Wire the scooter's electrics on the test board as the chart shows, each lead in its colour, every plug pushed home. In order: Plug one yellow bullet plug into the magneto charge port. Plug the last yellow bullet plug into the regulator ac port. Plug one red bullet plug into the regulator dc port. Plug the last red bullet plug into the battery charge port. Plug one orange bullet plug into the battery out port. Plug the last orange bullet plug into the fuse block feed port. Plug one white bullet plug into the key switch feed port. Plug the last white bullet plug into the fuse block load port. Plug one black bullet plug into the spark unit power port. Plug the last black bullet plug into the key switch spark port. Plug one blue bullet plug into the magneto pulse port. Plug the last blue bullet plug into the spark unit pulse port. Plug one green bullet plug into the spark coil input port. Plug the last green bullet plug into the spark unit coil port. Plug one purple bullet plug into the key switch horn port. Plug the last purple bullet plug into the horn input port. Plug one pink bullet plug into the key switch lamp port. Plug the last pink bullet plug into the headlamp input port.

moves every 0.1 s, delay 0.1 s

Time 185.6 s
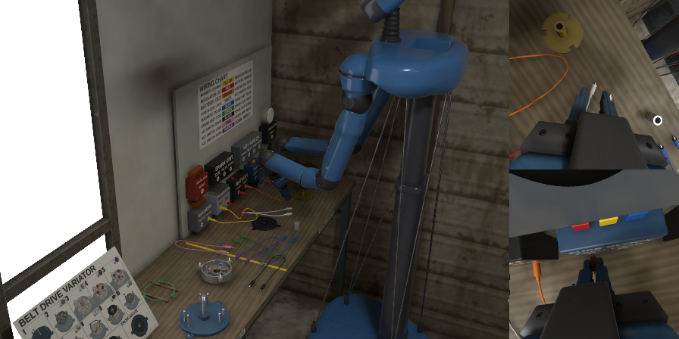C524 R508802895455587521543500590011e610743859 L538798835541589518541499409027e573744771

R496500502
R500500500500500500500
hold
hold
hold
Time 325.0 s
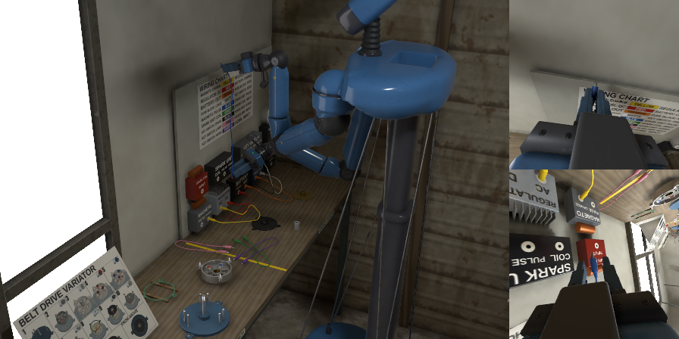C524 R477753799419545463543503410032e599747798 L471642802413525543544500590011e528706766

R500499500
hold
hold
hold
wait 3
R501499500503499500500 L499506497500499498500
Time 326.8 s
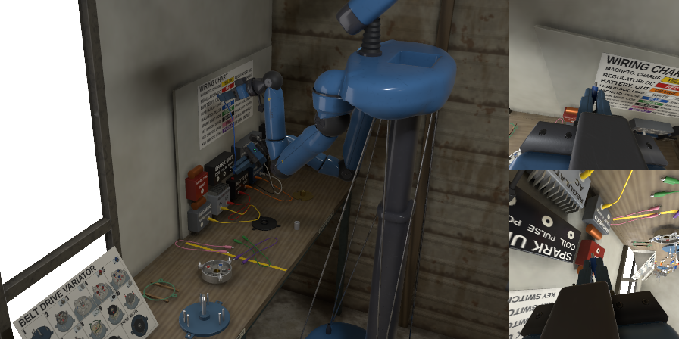C524 R479750802422557473556544430011e596747798 L467672789419542540544500590011e528725746

R502498503515493500500 L496536484497500494500
R502499504515493500500 L496535484497500494500
R502499504516493500500 L496534484497500494500
R502499504516493500500 L496534483497500494500
R502499504515493499500 L496534482497500494500
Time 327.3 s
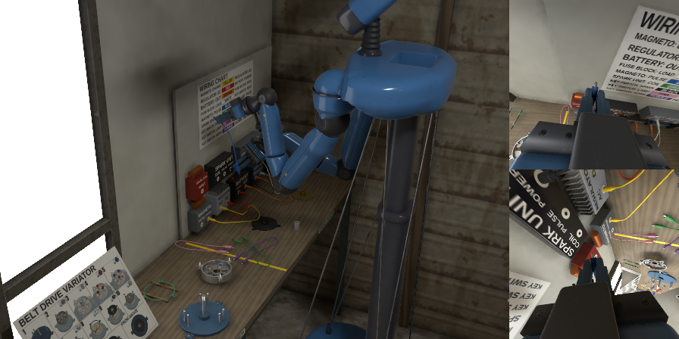C524 R480750804425564481564562455011e594747798 L465692780424553537544499590011e531735733

R502500504514492498500 L496533482497500493500
R502500504514491496500 L496533483497500493500
R502501505514491495500 L496534484496500493500
R502502505514492496500 L496535485496500494500
R501502504514492497500 L497536487497500494500
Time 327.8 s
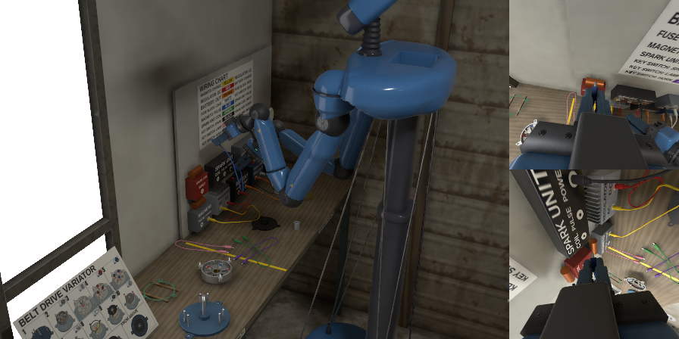C524 R481750807431572489573567484011e590746799 L462711771432565534544499590011e536741721

R501502504514491497500 L499536490497500494500
R501502505514490498500 L500537493497500494500
R501502505514490499500 L500537496497500495500
R500502505513490499500 L501537499498500495500
R500503506513490499500 L501537500498500495500
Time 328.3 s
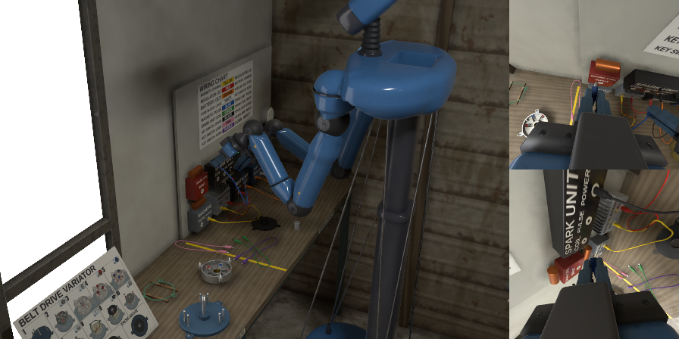C524 R482751809435576497575564516011e588745798 L462731767439574530544500590011e543744713

R500504506514490498500 L501537500498500495500
R499504505514491497500 L501537501498500496500
R499504505513491496500 L500537501498500496500
R500505505513491495500 L500538501498500496500
R500506505513490495500 L500537501498500496500
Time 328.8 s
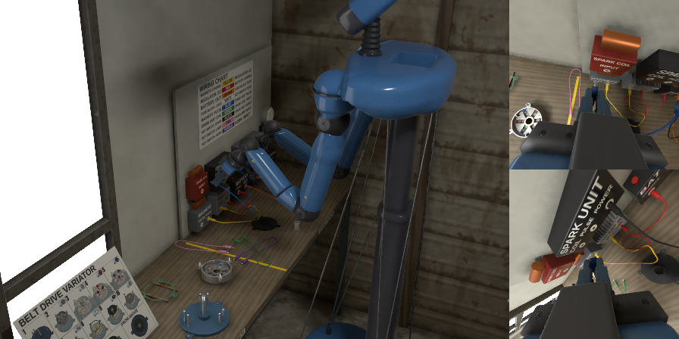C524 R481754813439579505572553545011e586745798 L462753767446580527543499590011e549746708

R500505505512490495500 L501537501498500496500
R500505505511489494500 L500537502498500497500
R499505505511488493500 L500537503499500497500
R500505505510488493500 L500536503499500497500
R501505505510489493500 L499536504499500498500
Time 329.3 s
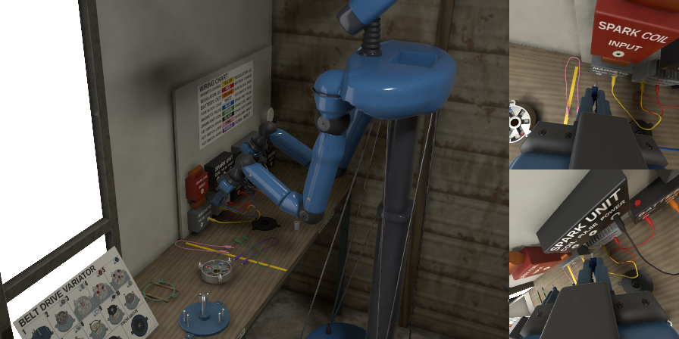C524 R481757815447584511564532570011e583744798 L462774768452584524543499590011e551747707

R501504505511489494500 L499536506499500498500
R501504505511489494500 L499536507499500497500
R500505505511489494500 L498535508499500498500
R498506506511489494500 L496533509499500499500
R493510507509492496500 L491526510
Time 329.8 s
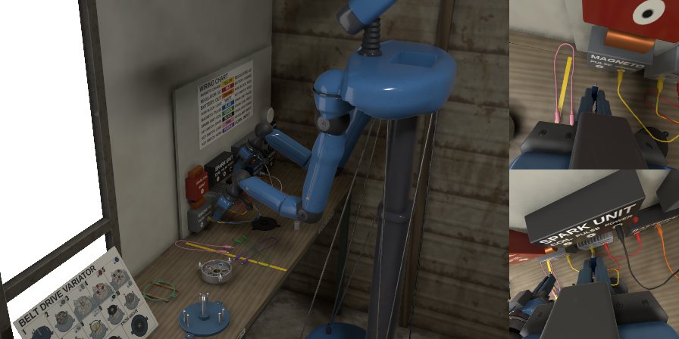C524 R481760818454587518550508586011e580743798 L461794772455587522543499590011e548746709

R488513509506495498500 L486518510
R486511508 L486511509
R488507506501499500500 L490506506
R493503504 L495502503
hold
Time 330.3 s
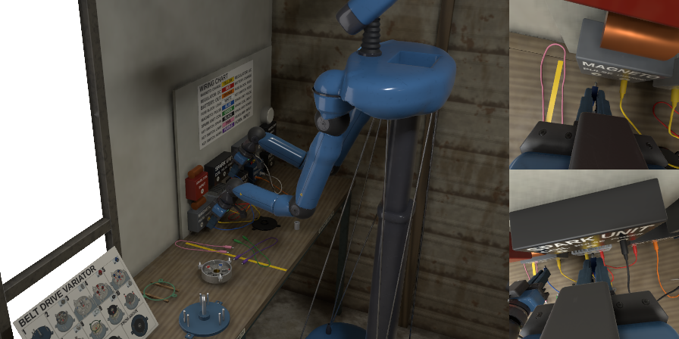C524 R475765822455587522544500590011e576741799 L454802777455587522543500590011e542744714

hold
hold
R501500499
hold
hold
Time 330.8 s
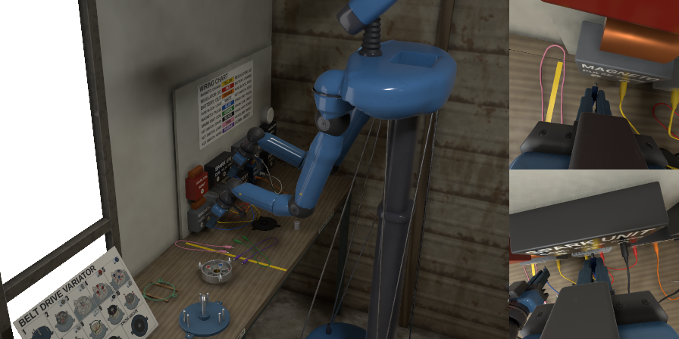C524 R475765822455586522544500590011e576741799 L454802777455587522543500590011e543744714

L498500500
L496500501
L496499501
L496499501
hold
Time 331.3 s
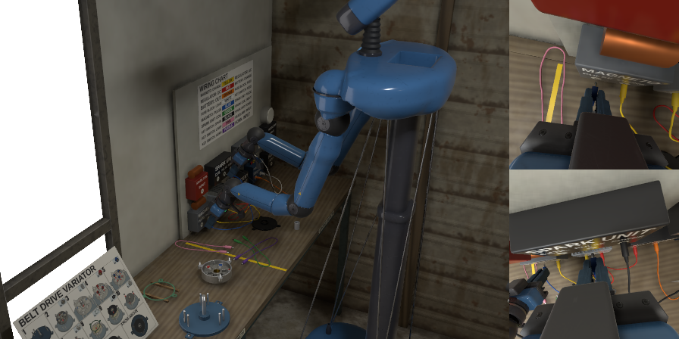C524 R475765822455586522544500590011e576741799 L453802777455587522543500590011e541744715

L498500501
hold
L499499501
L499499501
L499499501
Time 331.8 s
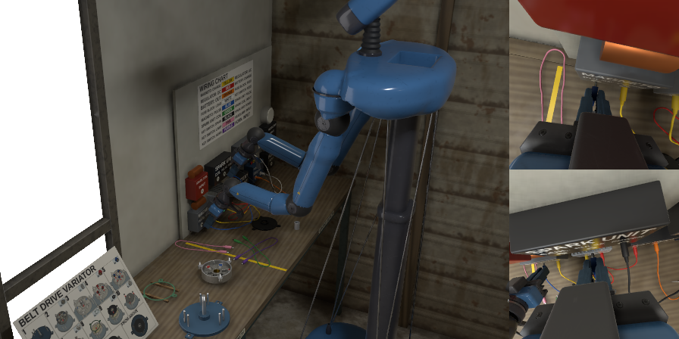C524 R475765822455587522544500590011e576741799 L452802777455587522543500590011e540743715

L498499501
hold
L498499501
hold
L497500501
